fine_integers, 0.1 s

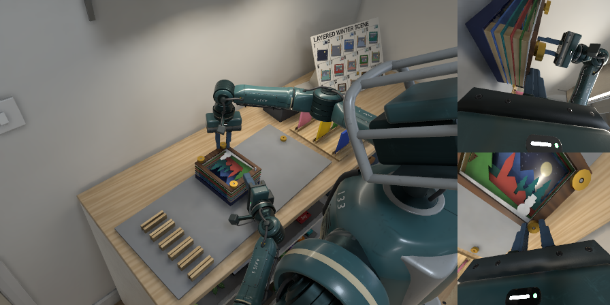R 601 -131 899, 0 0 -100, 62 78 0, 22. L 444 -74 895, 85 -52 -5, 4 -3 100, 0. Base. Camera 9 515 1694, 48 -55 -69, -73 -68 3
60128,-13068,89909,10386,29631,28,2220,44399,-7430,89455,14670,8233,7830,0,0,0,0

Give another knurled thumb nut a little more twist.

60214,-13019,89810,11073,29380,27,27,44413,-7364,88787,14843,8350,7789,50,1,1,0
